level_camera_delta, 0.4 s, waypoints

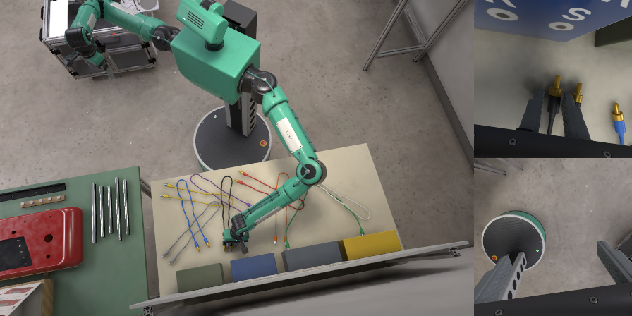R -644 1171 858, 0 100 0, -85 0 53, 110. L -66 1526 128, -22 92 -32, -96 -26 -9, 24. Base. Camera 1546, -3 94 35, 100 3 0

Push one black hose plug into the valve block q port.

R501499500500500500500 L499503502501500485506 B500500500
